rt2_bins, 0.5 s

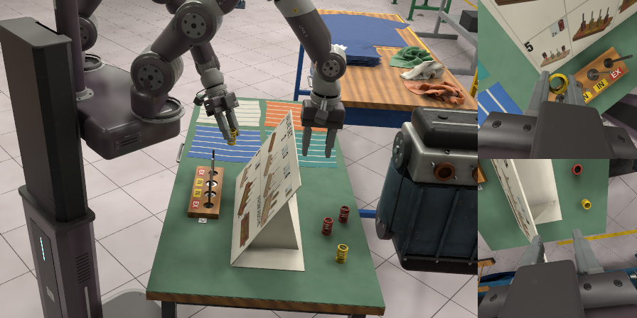R 305 -500 1132, 0 1 -100, 70 -71 -1, 45. L 378 -125 995, 0 -55 -84, -100 1 -1, 26. Base. Camera -600 -1136 1732, 61 61 -51, 73 -68 6

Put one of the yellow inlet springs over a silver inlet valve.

0 155 68 86 128 128 128 133 102 130 130 128 128 128 198 128 128 128
